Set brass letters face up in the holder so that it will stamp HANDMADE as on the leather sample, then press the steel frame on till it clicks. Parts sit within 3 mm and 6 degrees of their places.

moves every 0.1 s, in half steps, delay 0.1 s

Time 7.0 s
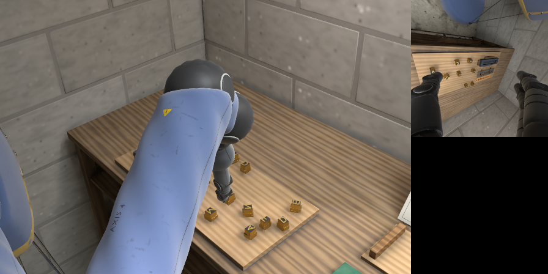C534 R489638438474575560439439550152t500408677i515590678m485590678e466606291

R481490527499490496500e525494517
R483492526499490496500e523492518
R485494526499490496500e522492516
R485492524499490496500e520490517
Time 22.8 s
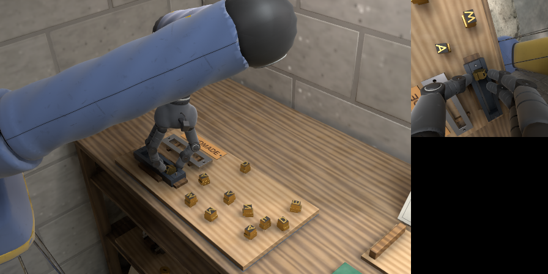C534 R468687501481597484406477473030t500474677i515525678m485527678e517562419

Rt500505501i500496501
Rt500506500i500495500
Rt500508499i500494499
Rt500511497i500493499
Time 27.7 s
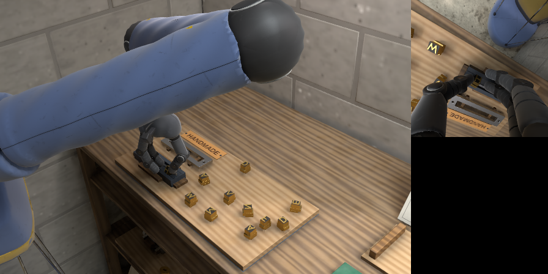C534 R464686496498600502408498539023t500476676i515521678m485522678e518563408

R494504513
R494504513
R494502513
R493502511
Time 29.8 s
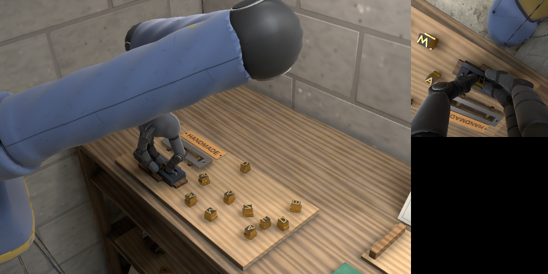C534 R464688500498600502408497539013t500484677i515521678m485517680e518564412

Rt500509498m500491497
Rt500509497
Rt500508496
hold
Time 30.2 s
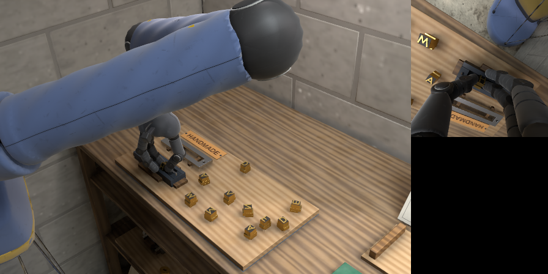C534 R464688500498600502408497539011t500486678i515521678m485517680e518564412

Rt500499499
R496496501t500499499
R496492501t500499498
R498488501t500503497
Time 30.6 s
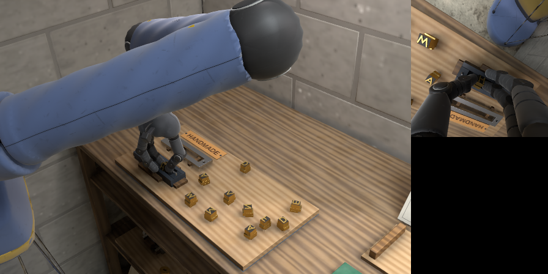C534 R463688500498600502408497539013t500483677i515521678m485516680e518564412

R498484501t500507497
R498480501t500511497
R498476501
R496478501
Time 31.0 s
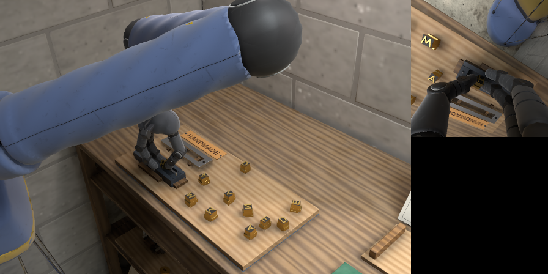C534 R463685500498600502408497539011t500485676i515521678m485516680e517561411

R496480501t500501501
R498486501
R498490501t500502501
Rt500505499
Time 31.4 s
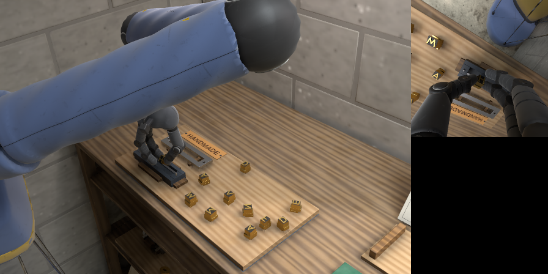C534 R463682500498600502408497539012t500484678i515521678m485516680e516559410

Rt500508497
Rt500510495
hold
hold
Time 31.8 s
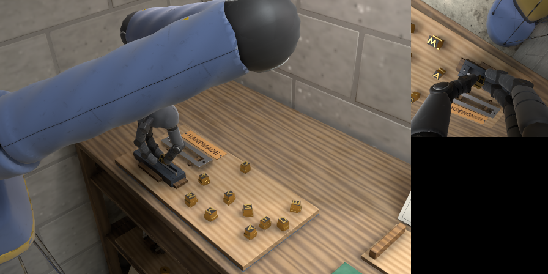C534 R463681500498600502408497539011t500485677i515521678m485516680e516559410

R498496501
R498494501
R501492502501502502500
R504490501497506505500
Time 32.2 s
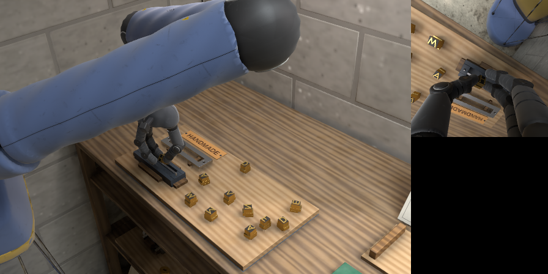C534 R463681500498600502408497539010t500486676i515521678m485517680e516559410

R517492501491514511500e501504485
R530494503487522519500e503510482
R544498505483530526500
R551500502483536533500
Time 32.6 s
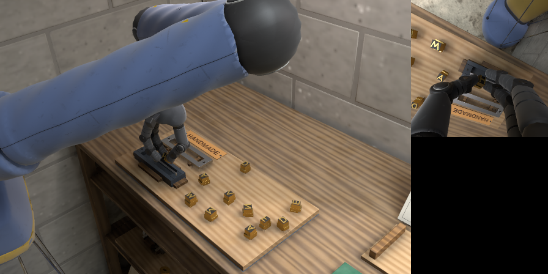C534 R467680500489599497413492549010t500486676i515521678m485517680e516560407

R553502502485538537500
R553500502487538538500
R553498502489538537500
R553500502491538539500
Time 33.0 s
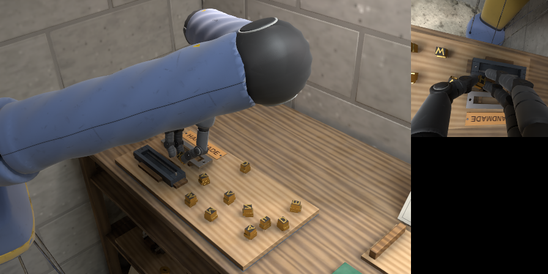C534 R478680500462592493434478572010t500487676i515521678m485517680e520570400

R552502500494540540500
R554502497498540539500e507562449
R552502498502538539500
R550502498505538541500
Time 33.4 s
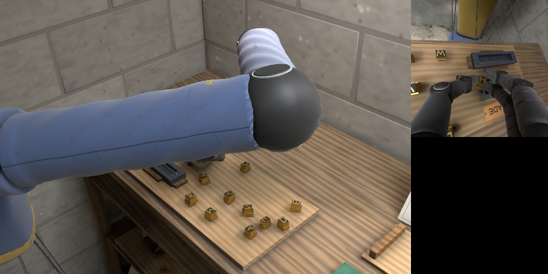C534 R490680500436577504466467588010t500487676i515521678m485517680e522582390

R547504497506538538500
R543508497509534533500
R530518496508526525500
R518530498507516517500
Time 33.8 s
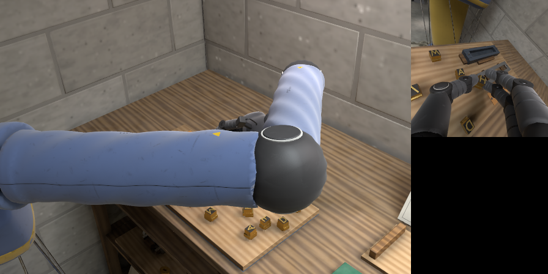C534 R500681500421556526500459591010t500487676i515521678m485517680e522599377

R507532502504508507500
R499532503501504502500
R496524501
R498518501
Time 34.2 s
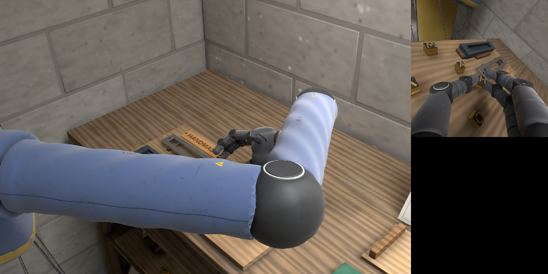C534 R503688500419549533511457589010t500487676i515521678m485517680e521609373

R498508501
R498504501
R496502501
R496502501
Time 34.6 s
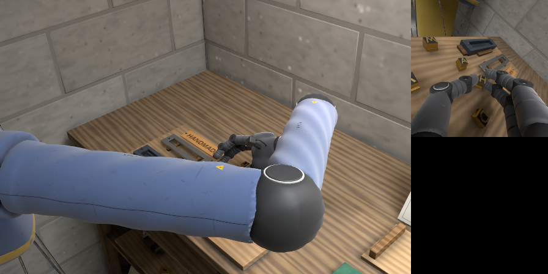C534 R503691500420549534511457589010t500487676i515521678m485517680e521610373

R496502501
hold
R498500501
hold
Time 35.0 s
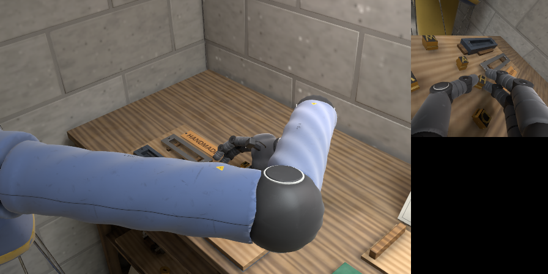C534 R503692500420549534511457589010t500487676i515521678m485517680e521611373

hold
hold
Rt500499500m500495498
Rt500501500m500499500
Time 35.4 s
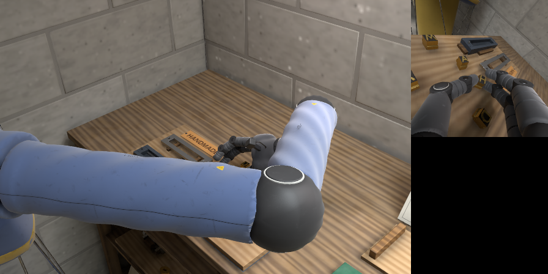C534 R503692500420549534511457589010t500486676i515521678m485518680e521611373

Rt500499500i500502500m500502500
Rt500499500i500503500m500503500
Rt500497499i500505500m500504499
Rt500490500i500508500m500509499
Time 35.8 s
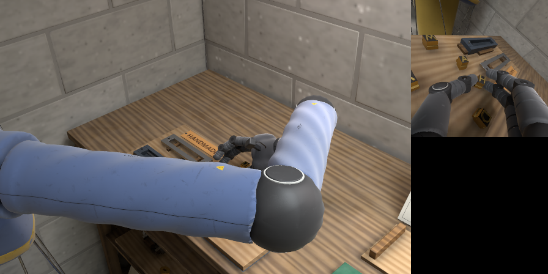C534 R503692500420549534511457589015t500484677i515523678m485520680e521611373

Ri500504500m500506499
Ri500500499m500503499
Ri500496500m500499499
Ri500496500
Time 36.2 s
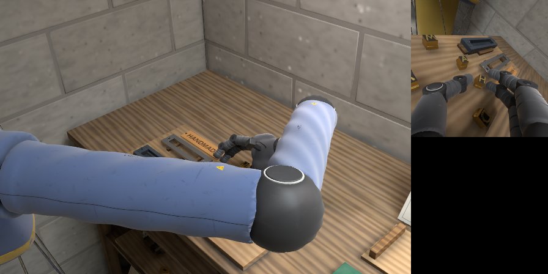C534 R503692500420549534511457589029t500475677i515527678m485525679e521611373

hold
hold
R496496501
R496492501
R497484499
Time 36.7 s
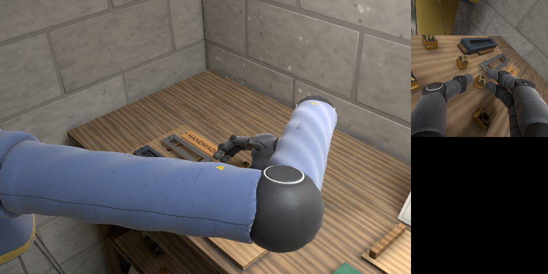C534 R503692500420549534511457589028t500475677i515524678m485525678e521611373

R497472499e499482498
R498464501
R498462501
R498468501
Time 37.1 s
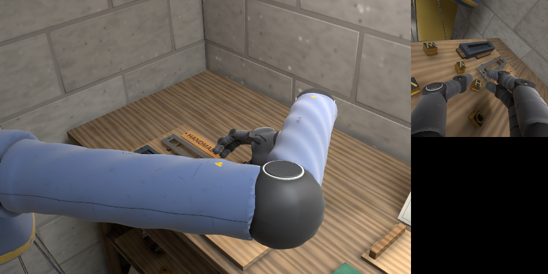C534 R503686500420549534511457589028t500474677i515524678m485525678e521608372

R499476503
R497486503
R496492501
hold
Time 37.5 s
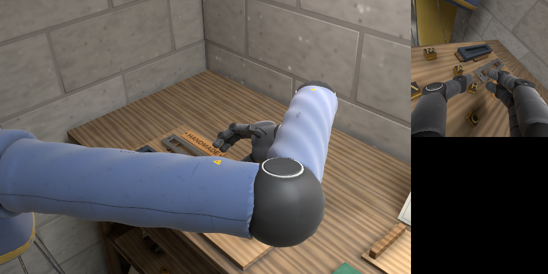C534 R503682500420549534511457589028t500474677i515524678m485525678e521606371

hold
hold
R496498501499498498500
R497496503498496492500
R497494505494488483500
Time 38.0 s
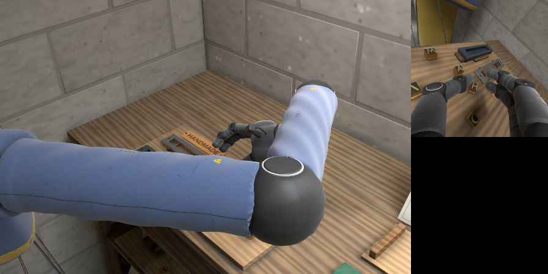C534 R503682500420551532509457590028t500474677i515524678m485525678e521605372

R496494506491480473500
R495494510490476463500
R495494510490472457500
R494492508491470454500e498408570
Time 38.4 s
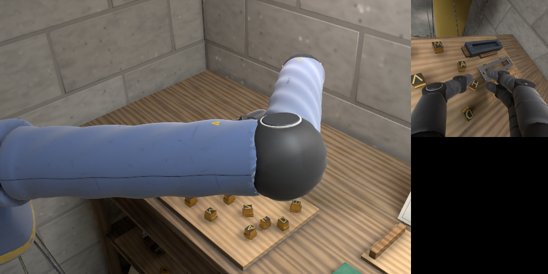C534 R503682501429568519488462592028t500474677i515524678m485525678e522594381

R494492508493470454500e493412561
R494492508495470453500
R492492507498470454500
R492494507502470453500
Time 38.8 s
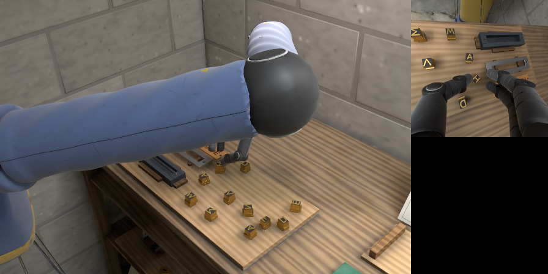C534 R503682502453588503457474587028t500474677i515524678m485525678e521576393

R492496507504470454500
R492496507507472458500
R493500504509476461500e490466508
R495506504506482473500
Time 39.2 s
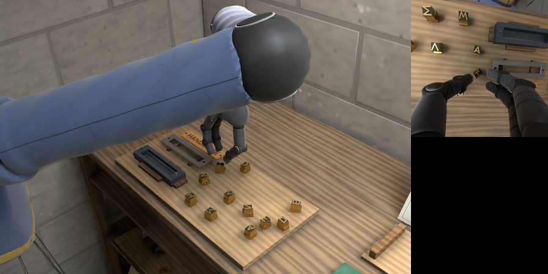C534 R503682503486599500432490573028t500474677i515524678m485525678e518563399

R494510502503490484500
R496512501502496493500
R498510501501498497500
R498506501
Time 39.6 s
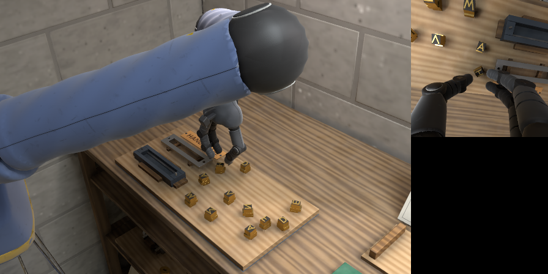C534 R503685503493600501428494569028t500474677i515524678m485525678e517562400

R496502501
hold
hold
hold
R496500501500496500500
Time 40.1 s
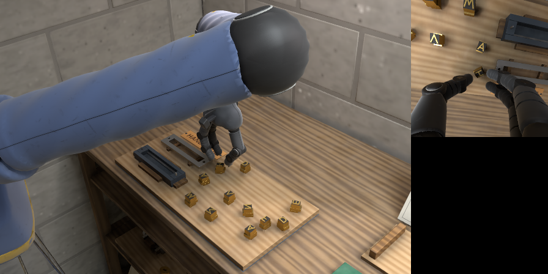C534 R502685503493600501428494569028t500474677i515524678m485525678e518563400

R497502503500490500500
R497508503500490500500
R497514503500494500500
R496518501
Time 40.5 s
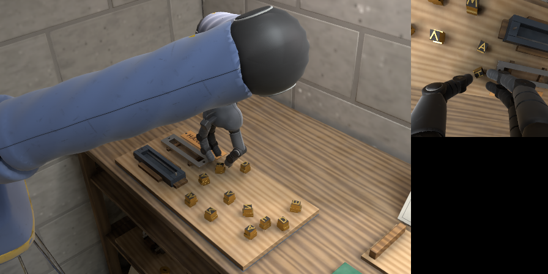C534 R502687504493600501424494565028t500474677i515524678m485525678e518564401

R498516501
R498510501
R498504501
hold
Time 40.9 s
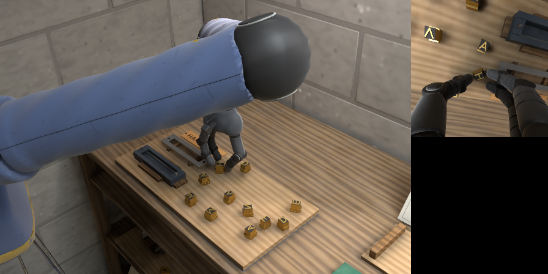C534 R502691504493600501424494564028t500474677i515524678m485525678e519566402

hold
R498498501
hold
Rt500506500i500497501
hold
Rt500506500i500497501
Ri500495500
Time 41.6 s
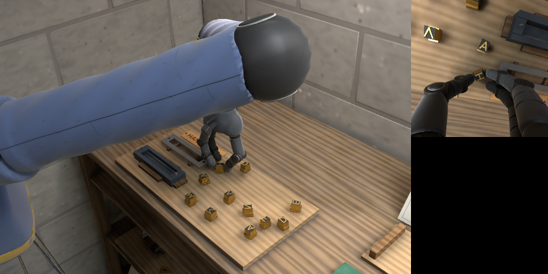C534 R502691504493600501424494564022t500479677i515522679m485525678e519566402

Ri500495500
Ri500494499
Rt500502500i500494499
Rt500502499i500493498
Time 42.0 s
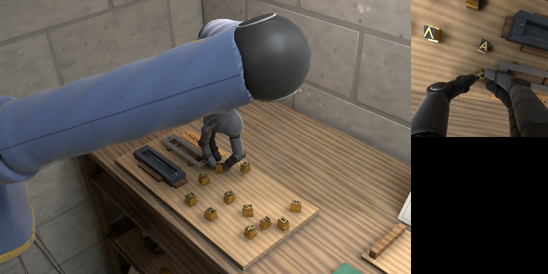C534 R502691504493600501424494564018t500481677i515518679m485525678e519566402

Rt500504498i500492497
hold
Rt500505498
Rt500506498
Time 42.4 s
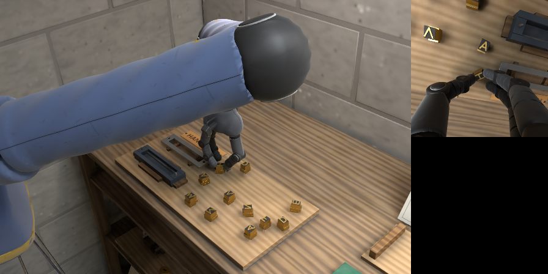C534 R502691504493600501424494564017t500481677i515516679m485525678e519567402

hold
R496496501
R496486501
R496474501e494484496
R496454501500498500500e490472495
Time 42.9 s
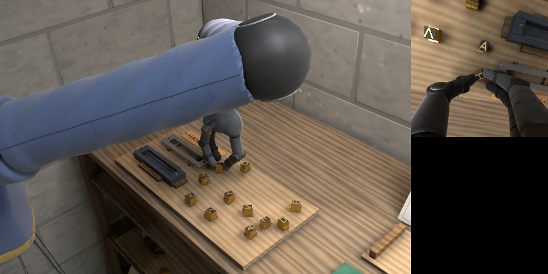C534 R502689504493600501424494564017t500482677i515517679m485525678e518565401

R489440499500492500500e488466489
R468450498500476500500
R442474498500460500500
R417490497499440498500
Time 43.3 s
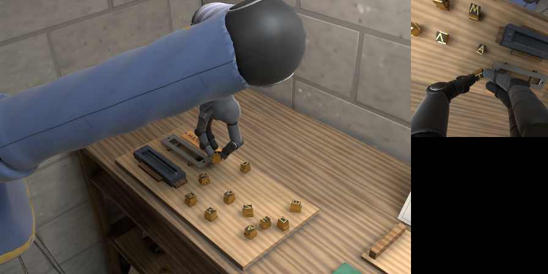C534 R499680503493600501418494558017t500482677i515517679m485525678e516559400

R399494495500424500500e489474537
R391496493498418501500
R396500492498422501500
R420506492501438502500
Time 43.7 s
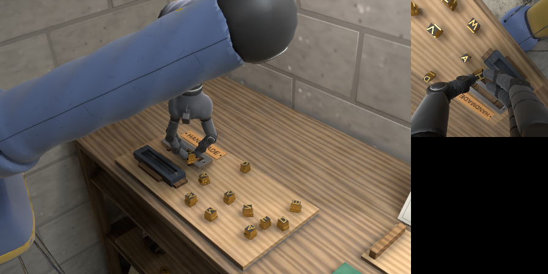C534 R480679502494600497401495509017t500482677i515517679m485525678e514553408

R448510496501458502500e499498521
R474510498499478503500
R488508502
R496504501
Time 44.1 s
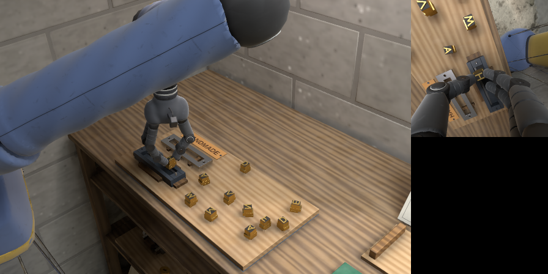C534 R468681501495600495403494475017t500482677i515517679m485525678e513551414

R498500501
hold
hold
R501504502500504500500
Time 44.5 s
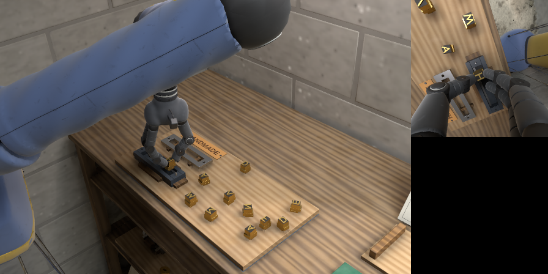C534 R467682501495600495403494475017t500482677i515517679m485525678e513552415

R503512501498508501500
R502512499
R499510498500502500500
R495506497
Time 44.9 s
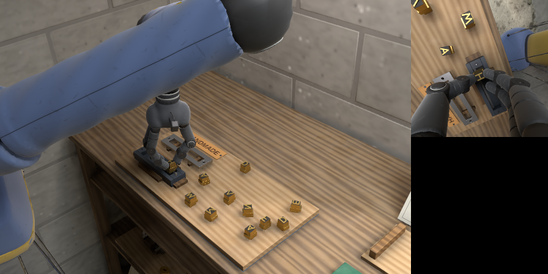C534 R468685501494600495403493479017t500482677i515517679m485525678e514554415

R494502496
R494500496
hold
R497500499
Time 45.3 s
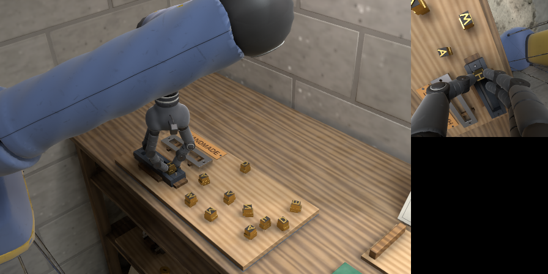C534 R468686500494600495402493479017t500482677i515517679m485525678e515555415

hold
hold
R496498501
hold
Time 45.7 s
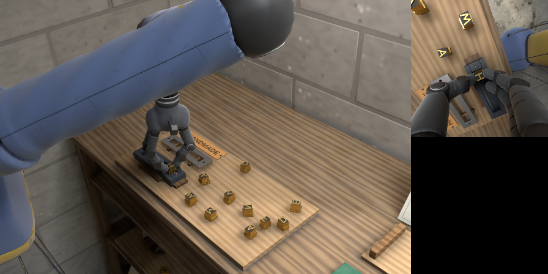C534 R468686500494600495402493479017t500482677i515517679m485525678e515555414

R498498501498500501500
R498498501497500503500
R497500499
R499504498
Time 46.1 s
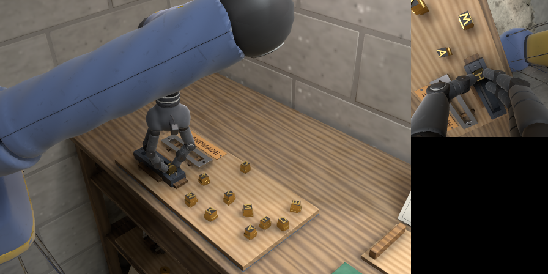C534 R468686500493600494403492479017t500482677i515517679m485525678e515556415

R500506500
R501506504t500501500i500496499
Ri500494498
Ri500493498
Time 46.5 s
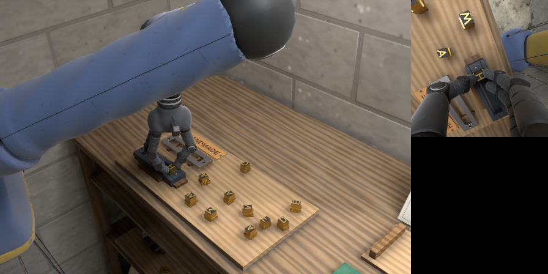C534 R468687500493600494403492479017t500482676i515518679m485525678e515557415

Ri500492497
hold
Ri500494498
Ri500498500
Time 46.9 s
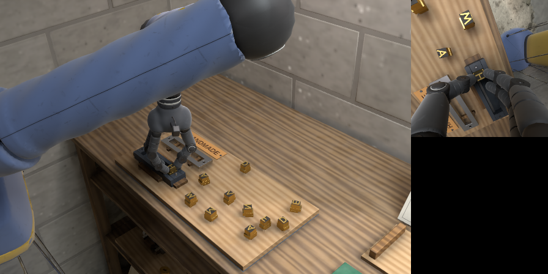C534 R468687500493600494403492479017t500482676i515517679m485525678e515557415

R499498503t500499500i500501500m500501500
R499494503t500497500i500502500m500503500
R498490501t500496500i500503499m500504500
R497478499t500495500i500505500m500505500
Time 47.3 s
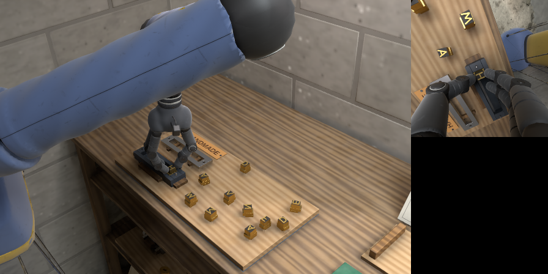C534 R469687500493600494403491479020t500480676i515519679m485527679e515557415

R499468498500496500500t500495500i500506500m500501500
R513472494502484499500i500504500m500497500e491478480
R530482488502468499500i500501499m500495500
R552490479504450501500
